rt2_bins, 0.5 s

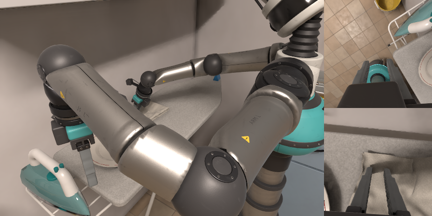R 608 10 898, 46 0 -89, -1 -100 0, 24. L 292 472 1098, 1 0 -100, 90 -45 0, 36. Camera -26 641 1435, 52 -70 -50, -81 -58 -3

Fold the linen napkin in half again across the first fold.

0 125 131 149 128 129 129 180 128 128 128 128 128 128 141
